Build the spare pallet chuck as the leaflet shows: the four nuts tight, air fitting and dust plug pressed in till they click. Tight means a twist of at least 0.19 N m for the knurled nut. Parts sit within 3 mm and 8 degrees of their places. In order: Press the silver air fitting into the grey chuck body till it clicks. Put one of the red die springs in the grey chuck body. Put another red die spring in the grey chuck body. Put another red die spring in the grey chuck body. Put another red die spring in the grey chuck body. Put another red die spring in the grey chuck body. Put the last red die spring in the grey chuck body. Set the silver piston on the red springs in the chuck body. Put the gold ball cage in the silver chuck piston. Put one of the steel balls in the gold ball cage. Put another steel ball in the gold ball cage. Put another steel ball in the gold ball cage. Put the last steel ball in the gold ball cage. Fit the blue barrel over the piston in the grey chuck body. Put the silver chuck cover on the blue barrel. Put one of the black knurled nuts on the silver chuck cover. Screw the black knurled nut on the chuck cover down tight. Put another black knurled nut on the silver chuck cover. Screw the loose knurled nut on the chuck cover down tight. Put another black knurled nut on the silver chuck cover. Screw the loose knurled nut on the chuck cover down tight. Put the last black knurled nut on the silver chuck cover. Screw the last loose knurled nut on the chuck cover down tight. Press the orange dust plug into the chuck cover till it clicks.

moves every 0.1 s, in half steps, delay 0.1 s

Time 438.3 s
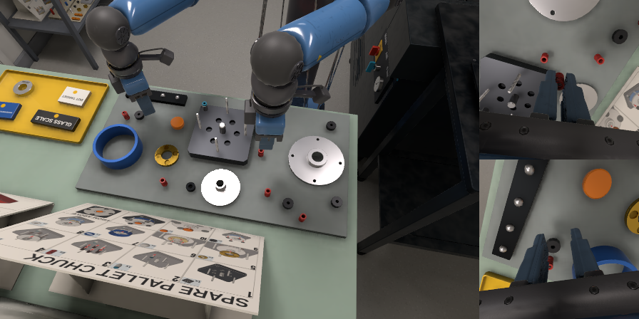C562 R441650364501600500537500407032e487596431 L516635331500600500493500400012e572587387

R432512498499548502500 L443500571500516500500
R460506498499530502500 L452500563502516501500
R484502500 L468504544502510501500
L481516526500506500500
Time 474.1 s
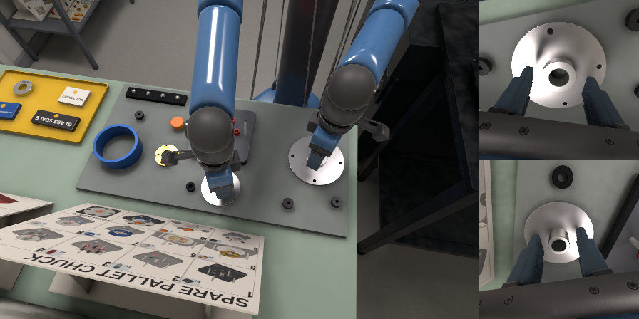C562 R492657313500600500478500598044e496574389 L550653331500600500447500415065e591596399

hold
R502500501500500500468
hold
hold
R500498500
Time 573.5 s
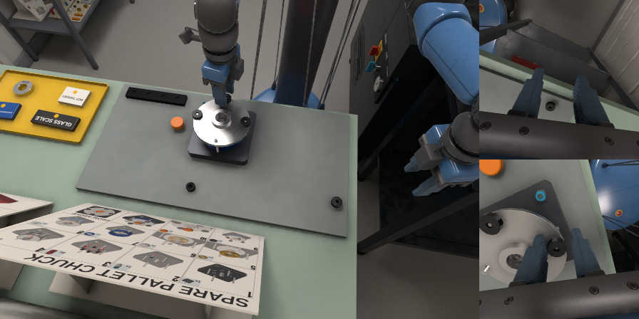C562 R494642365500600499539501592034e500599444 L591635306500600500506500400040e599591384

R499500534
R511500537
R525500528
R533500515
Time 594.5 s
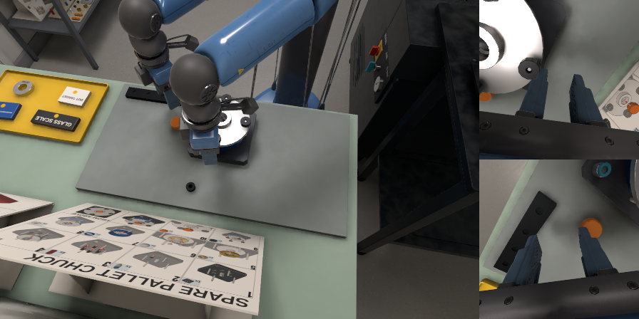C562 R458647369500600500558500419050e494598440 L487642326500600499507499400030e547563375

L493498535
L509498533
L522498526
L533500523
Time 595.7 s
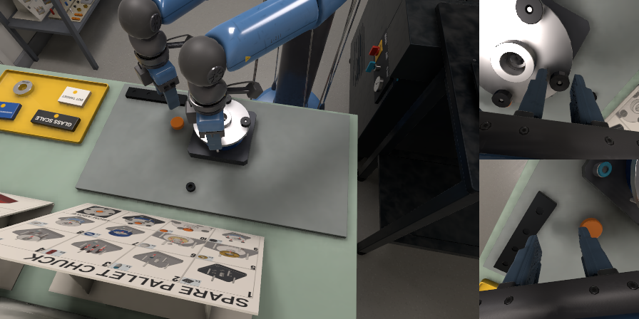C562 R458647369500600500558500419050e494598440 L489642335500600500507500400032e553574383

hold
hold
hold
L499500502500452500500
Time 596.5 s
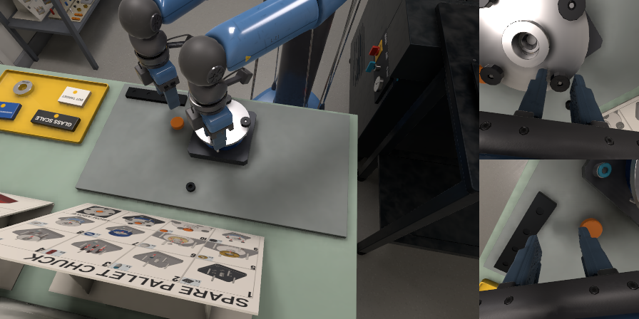C562 R458647369500600500558500419050e494598440 L490642335500600500560500420032e553574383

L500500500500390500500
L500500500502390501500
L500500500502390501500
L500498500500392500500
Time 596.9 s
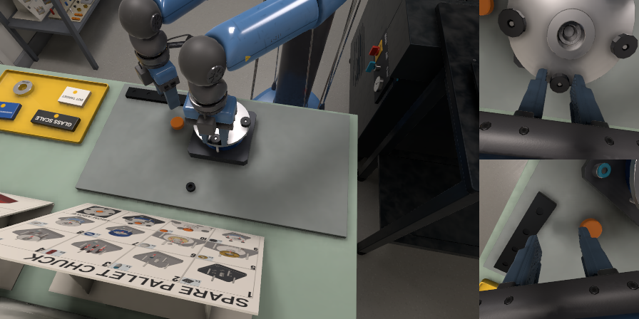C562 R458647369500600500558500419050e494598440 L490642335500600500600500493032e553574383

L500498500500390500500
L502500501500390500500
L502500501500390500500
L500500500500390500500
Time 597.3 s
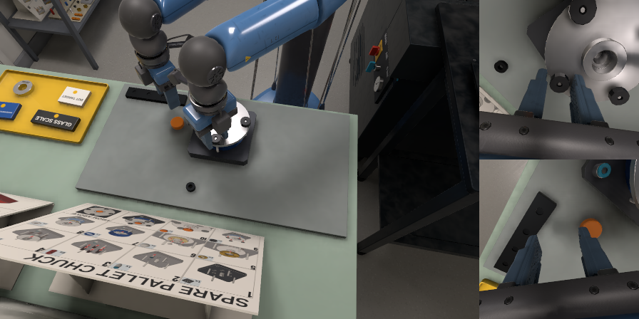C562 R458647369500600500558500419050e494598440 L490642335500600500571500570032e553574383

L500500500500392500500
L500500500500392500500
L500500500500398500478
L500498500500436500500
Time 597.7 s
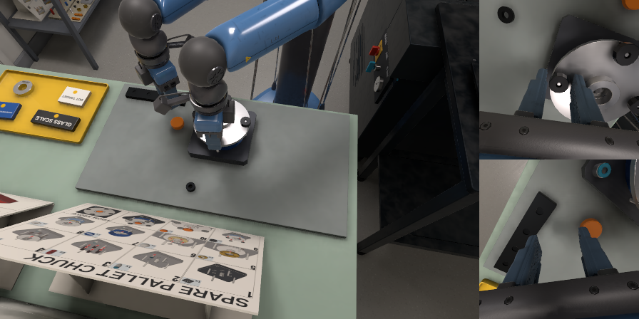C562 R458647369500600500558500419050e494598440 L490642335500600500495500600032e553574383

hold
hold
hold
hold
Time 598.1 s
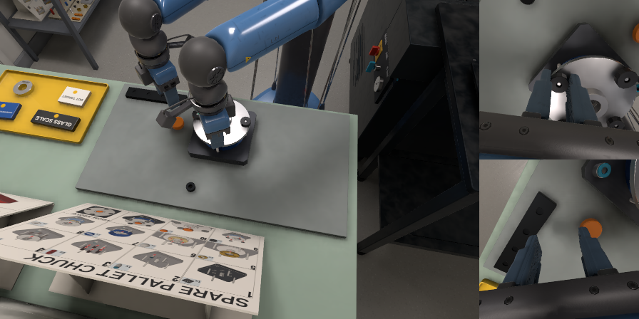C562 R458647369500600500558500419050e494598440 L490642335500600500467500594022e553574383

L499500502500544500500
L499500502500590500500
L499500502500604500500
L500500500500604500500
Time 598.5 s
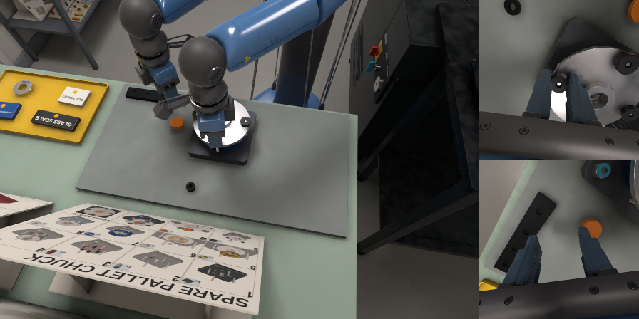C562 R458647369500600500558500419050e494598440 L490642335500600500501500600022e553574383

L500500500500604500500
L500500500500604500500
L500500500499604502500
L500500500499604502500
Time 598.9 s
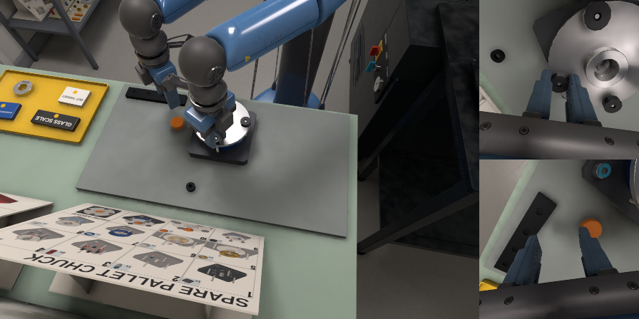C562 R458647369500600500558500419050e494598440 L490642335500600500566500576022e553574383

L500500500500606500500
L500500500500604500500
L500500500500604500500
L498500499500604500500
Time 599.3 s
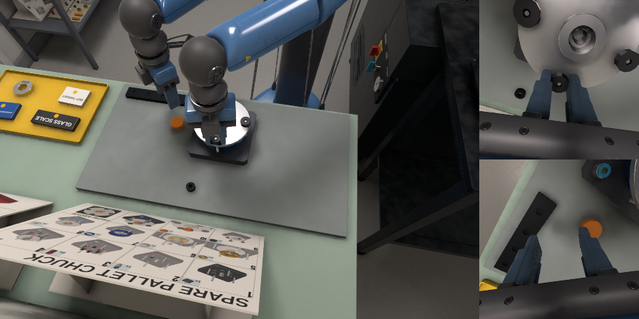C562 R458647369500600500558500419050e494598440 L490642335500600500600500495022e553574383

L498500499500604500500
L498500499500604500500
L497500501500606500500
L497500501500602500500
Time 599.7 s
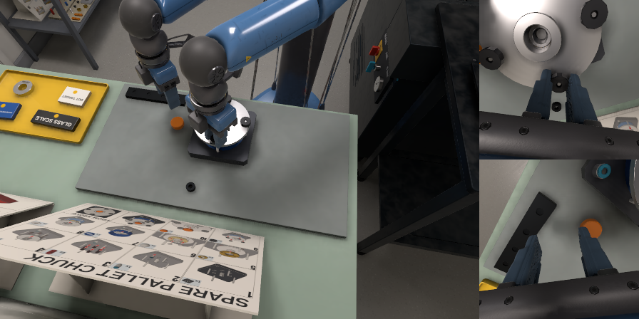C562 R458647369500600500558500419050e494598440 L490642335500600500565500424022e553574383

L500500500500490500500
L500500500500448500500
hold
hold
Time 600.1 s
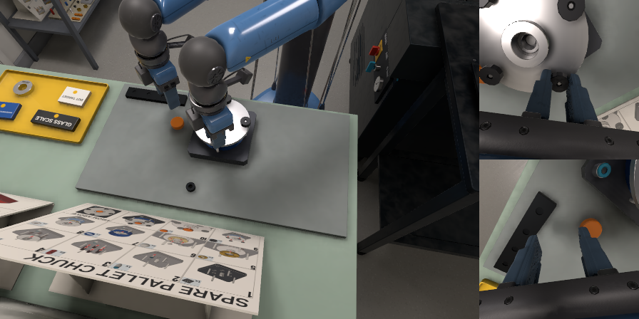C562 R458647369500600500558500419050e494598440 L490642335500600500551500414022e553574383

hold
L500500500500524500500
L500500500500550500500
L502500501500562500500
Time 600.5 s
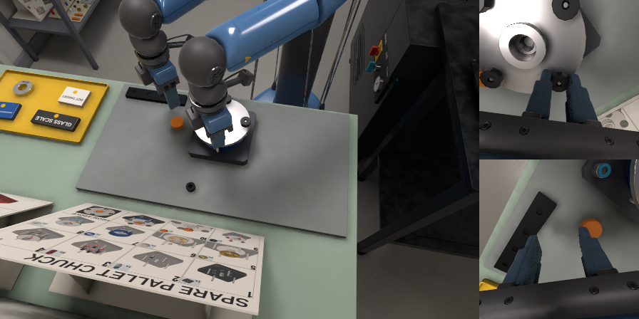C562 R458647369500600500558500419050e494598440 L490642335500600500542500409022e553574383

L500500500500480500500
hold
hold
hold
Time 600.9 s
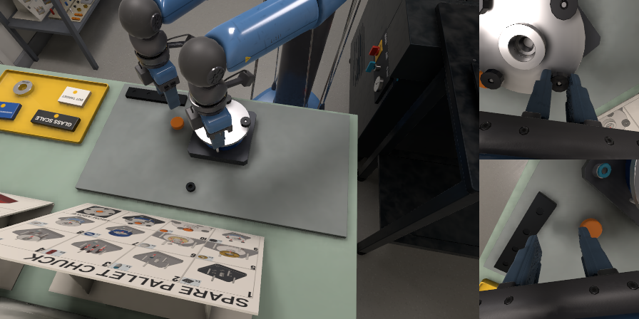C562 R458647369500600500558500419050e494598440 L490642335500600500544500410022e553574383

hold
L500500500500532500500
L500500500500564500500
L502500501500576500500
L502498501500576500500
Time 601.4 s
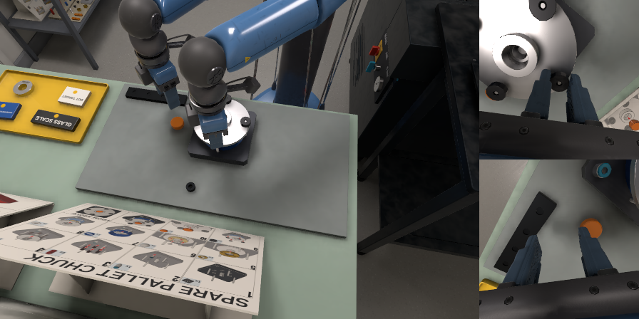C562 R458647369500600500558500419050e494598440 L490642335500600500516500401024e553574383

L500498500500576500500
L500500500500570500507
L500500500500544500500
hold
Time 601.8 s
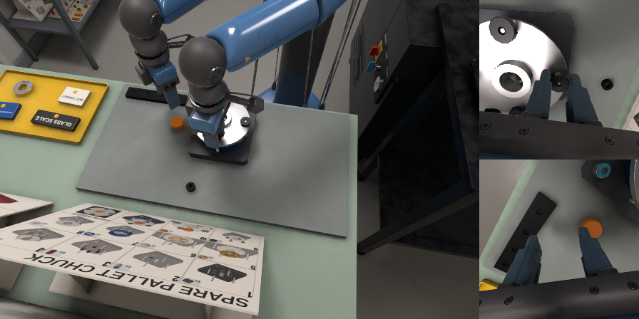C562 R458647369500600500558500419050e494598440 L490642335500600500468500405023e553574383

hold
hold
hold
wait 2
R503502495500488500500 L504482500
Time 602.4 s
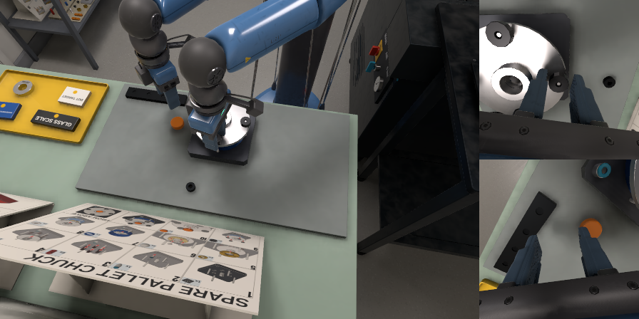C562 R458647369500600500558500419050e494598440 L490642335500600500462500408032e553574383

R506508485500472500500 L515466502
R512512472500450500500 L543474506
R515514462500432500500 L575488511
R517516463500430500500 L605500514
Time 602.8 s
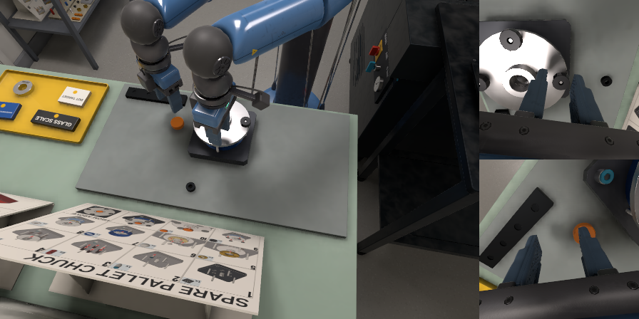C562 R459649367500600500570500429050e494598438 L492638335500600500462500408032e557578385

R515516467500438500500 L620508516
R511514476500454500500 L616514516
R506510485500472500500 L600518514
R501506494500488500500 L570516510
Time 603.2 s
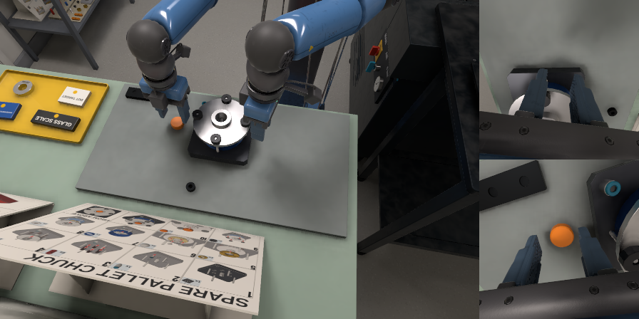C562 R463653358500600500597500474050e492597432 L518639339500600500462500408032e576590394

R498502499 L540510507
L517504503498500499500
hold
hold
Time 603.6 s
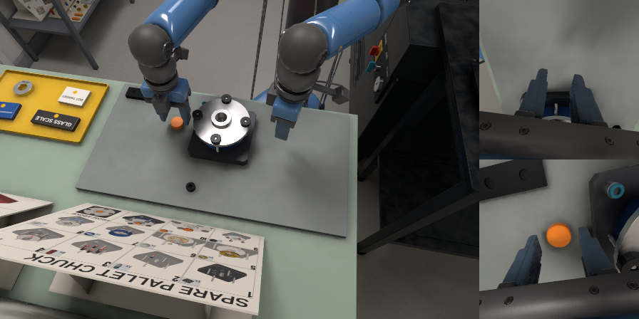C562 R463654358500600501598500480050e492596432 L529641340500600500462500408032e583594398

hold
R502508501
R502518501
R500524500
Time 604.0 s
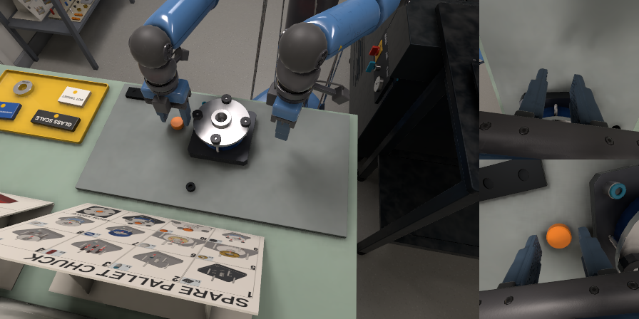C562 R463655358500600501598500479050e492596432 L529641340500600500462500408032e583594398

R500522500
R500512500
hold
hold
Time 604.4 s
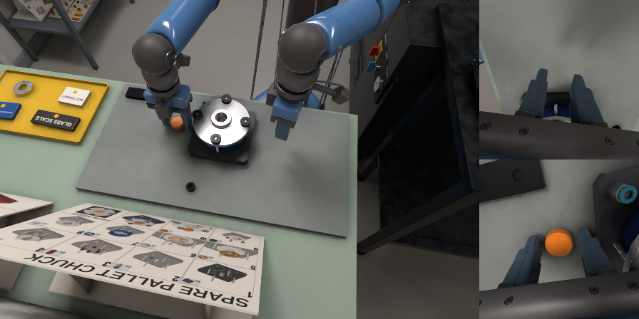C562 R463659358500600501598500479050e492596432 L529641340500600500462500408032e583594398

R500498500498500499471
hold
hold
hold
hold
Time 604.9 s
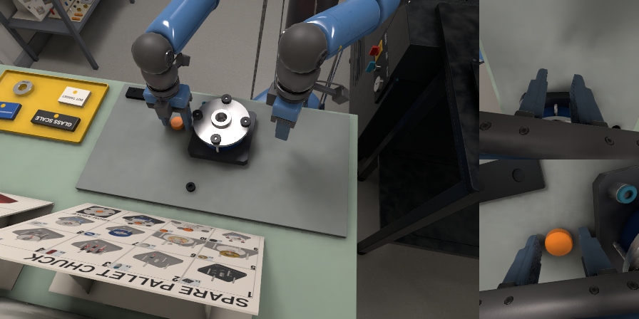C562 R463659358500600500598500479050e492596432 L529641340500600500462500408032e583594398

hold
hold
hold
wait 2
R500486500
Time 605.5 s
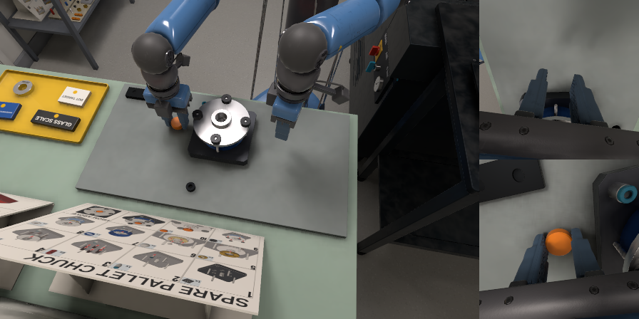C562 R463659358500600500598500479033e492596432 L529641340500600500462500408032e583594398

R500466500
R502444501
R502426501
R513420498502500501500
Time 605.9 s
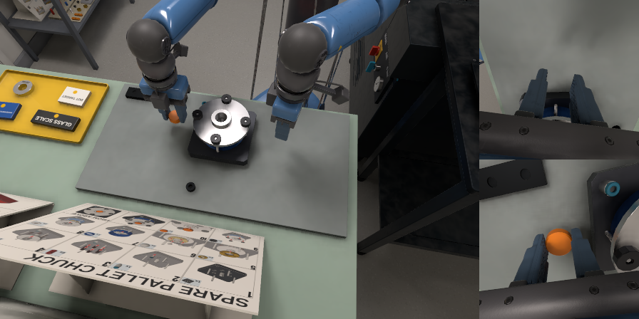C562 R463649358500600499598500479033e492597432 L529641340500600500462500408032e583594398

R527424493
R547440486
R567458481
R579478479
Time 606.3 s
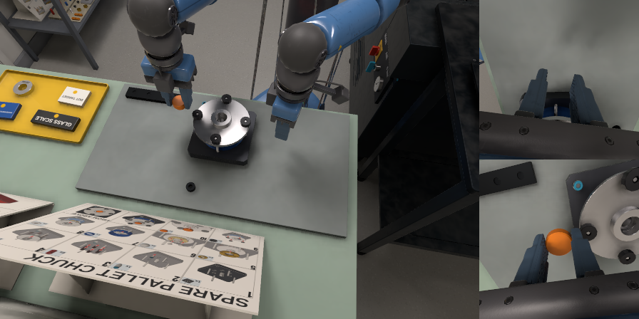C562 R471634355499600500598501479033e493596430 L529641340500600500462500408032e583594398

R582496478
R574508480
R561516482
R544518488
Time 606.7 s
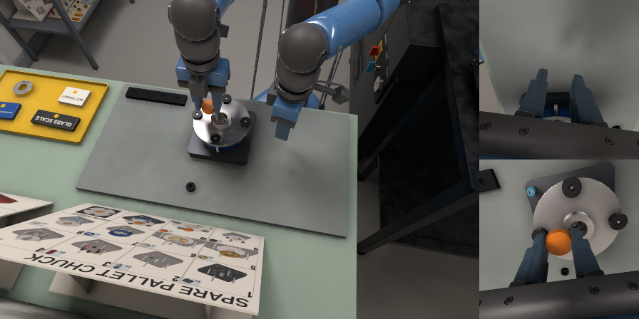C562 R488634351499600501598501479033e497596427 L529641340500600500462500408032e583594398

R527512493
R511506497
R503502499
hold
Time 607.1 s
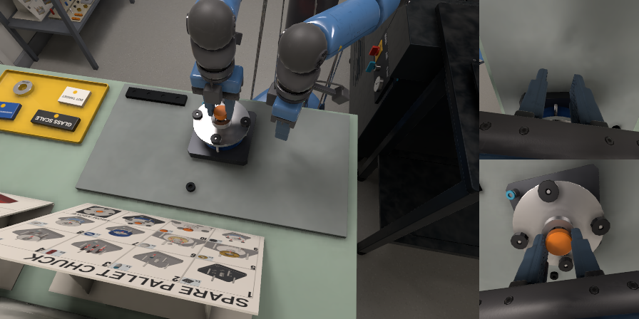C562 R493636349500600500598500479033e498596427 L529641340500600500462500408032e583594398

hold
R500502500
R499504502
R499508502
R500510500
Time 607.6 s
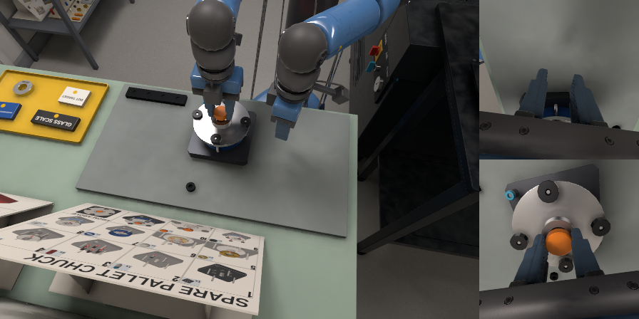C562 R493637349500600500598500479033e498596427 L529641340500600500462500408032e583594398

R500506500
hold
R500500500
hold
R500500500
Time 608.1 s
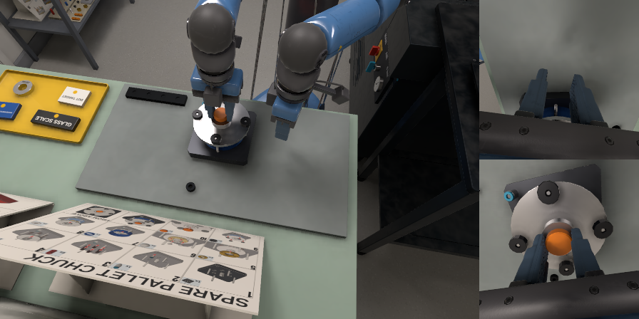C562 R493639349500600500598500479033e498596427 L529641340500600500462500408032e583594398

R500506500
R500512500
R500512500
R500516500
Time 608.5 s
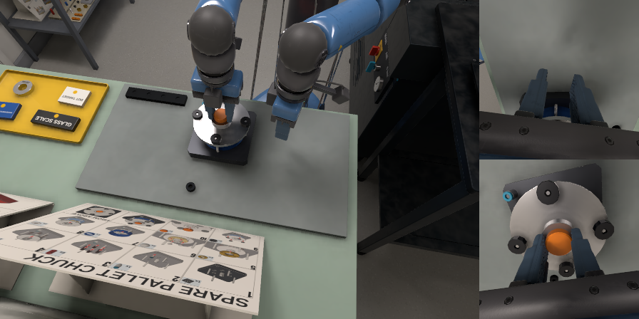C562 R493639349500600500598500479033e498596427 L529641340500600499462499408032e583594398

R500520500
R500520500
R500520500
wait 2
R502512501
R502504501
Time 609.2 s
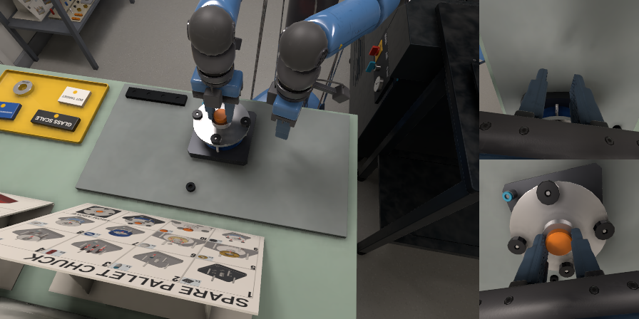C562 R493640349500600500598500479033e498596427 L529641341500600499462499408032e583594398

R502498501
R502496501
L502498501
hold
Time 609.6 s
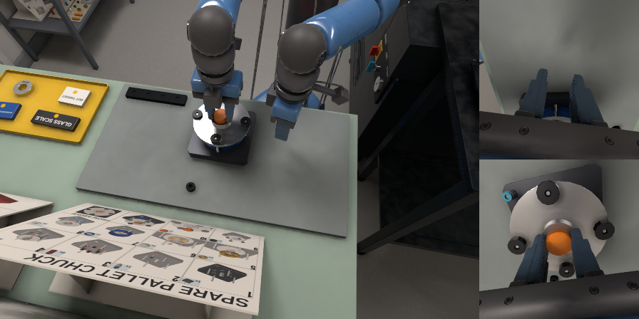C562 R493640349500600500598500479033e498596428 L529641340500600500462500408032e583594398

hold
hold
hold
R502498501500500500510
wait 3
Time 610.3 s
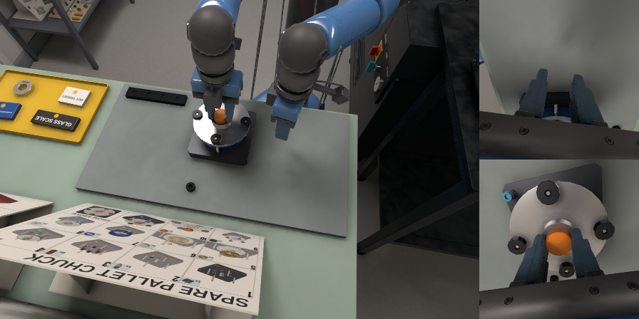C562 R493640349500600500598500479033e498596428 L529641340500600500462500408032e583594398

hold
hold
hold
hold
R496482500
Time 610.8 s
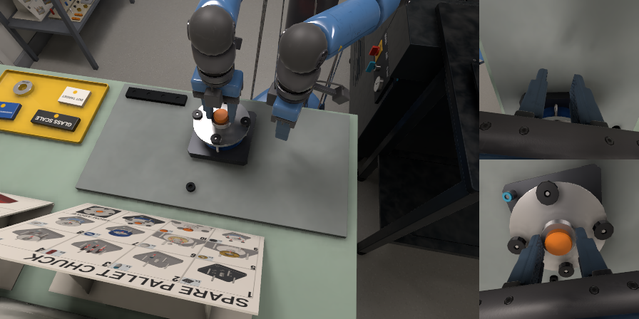C562 R493639349500600500598500479043e499596428 L529641340500600500462500408032e583594398

R488468500
R465474501
R440484500
R416488498
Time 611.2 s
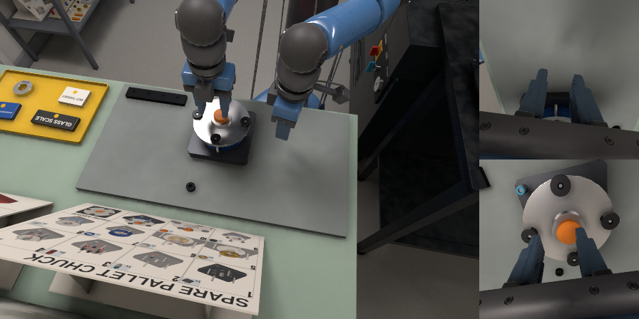C562 R489635349500600500598500479043e497595426 L529641340500600500462500408032e583594398

R402488499
R396484500
R399480499
R409478498
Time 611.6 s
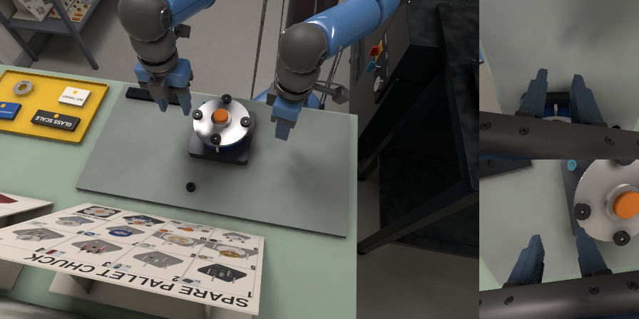C562 R465631349501600500598499479043e491594423 L529641340500600500462500408032e583594398

R424480500
R446486501
R467492502
R484496500
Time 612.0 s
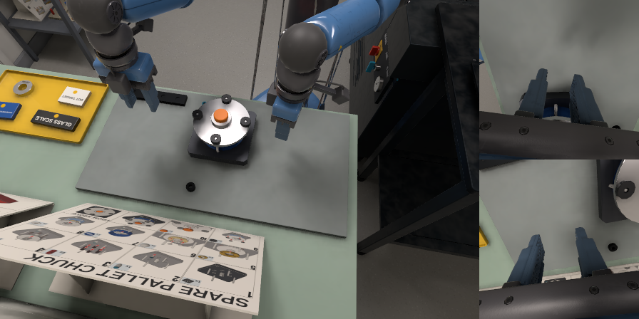C562 R450628349500600500598500479043e484591418 L529641340500600500462500408032e583594398

hold
hold
R502500501
hold
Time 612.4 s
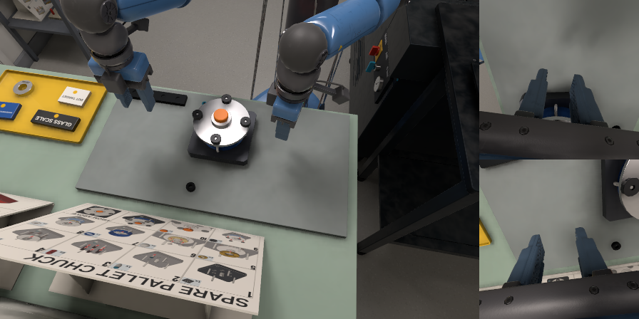C562 R449627349500600500598500479043e483591418 L529641340500600500462500408032e583594398

hold
hold
hold
hold
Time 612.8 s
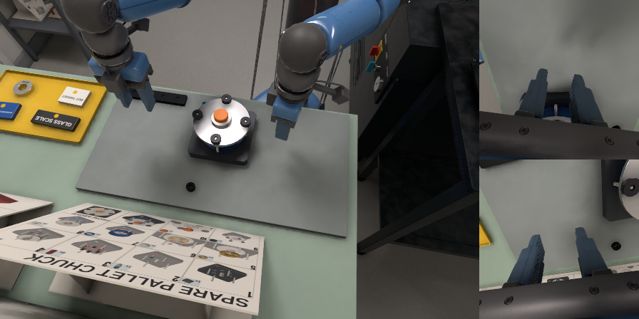C562 R449627349500600500598500479043e483591418 L529641340500600500462500408032e583594398

hold
hold
hold
hold
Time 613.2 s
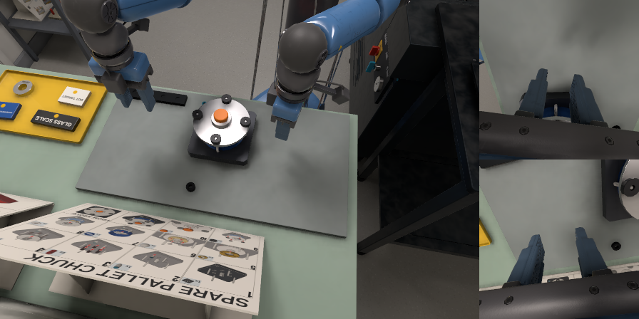C562 R449627349500600500598500479043e483591418 L529641340500600500462500408032e583594398

done
